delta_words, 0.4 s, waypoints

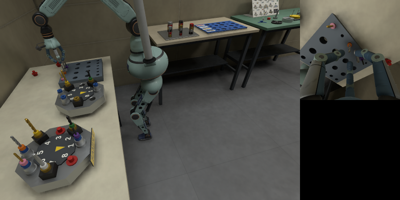R -628 436 982, 0 100 0, -57 0 82, 31, tips 0 -24 146, 20 12 146, -21 12 147. Base. Camera 1437, -3 63 77, 100 5 0

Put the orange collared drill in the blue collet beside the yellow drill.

R right 1 down 88 near 2 open 1t500500499i501501500m500500499 B500500500
